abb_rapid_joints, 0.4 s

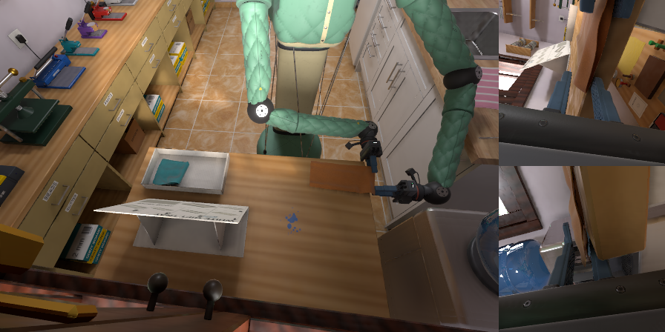R joints 41 -2 -100 84 -42 -93 11, 618 303 12, 100 1 -10, -10 0 -100, 22. L joints 24 48 -44 77 144 -71 -18, 707 303 13, 0 -100 -10, -1 10 -100, 29. Torso joints 830. Base. Camera 1157 -110 868, -52 -11 -85, -12 99 -5
T_ROB_R: MoveAbsJ [41.4,-1.7,-100.3,84.2,-42.4,-93.5,10.8], vmax, fine, tool0;
T_ROB_R: g_MoveTo 21.6;
T_ROB_L: MoveAbsJ [23.7,47.6,-44.3,77.4,143.9,-70.9,-17.6], vmax, fine, tool0;
T_ROB_L: g_MoveTo 28.7;
Set_torso [829.9];
Set_base [0.0,0.0,0.0];

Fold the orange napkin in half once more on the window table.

T_ROB_L: MoveAbsJ [23.7,47.6,-44.3,77.5,143.7,-70.7,-17.8], vmax, fine, tool0;
T_ROB_L: g_MoveTo 23.7;
Set_base [0.0,-0.1,0.0];
